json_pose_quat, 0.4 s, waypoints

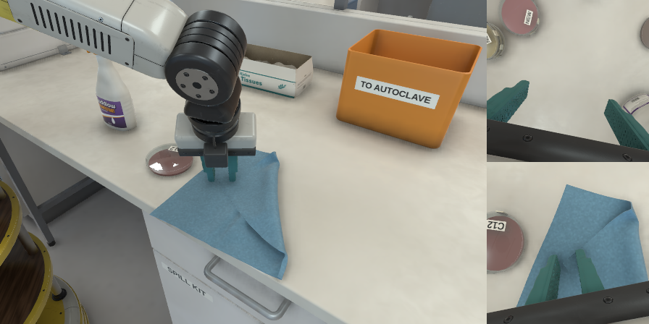R 786 -155 918, 6 39 -92, 99 -16 0, 25. L 633 291 1098, 0 0 -100, 0 -100 0, 110. Camera 750 -605 1286, 13 78 -61, 99 -17 -1
{"right": {"position": [0.786, -0.155, 0.918], "rotation": [0.131, -0.747, -0.634, -0.153], "gripper": 0.025}, "left": {"position": [0.633, 0.291, 1.098], "rotation": [0.000, 1.000, 0.000, -0.001], "gripper": 0.110}}

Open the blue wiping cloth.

{"right": {"gripper": 0.000}, "left": {"rotation": [0.000, 1.000, 0.000, 0.000]}}
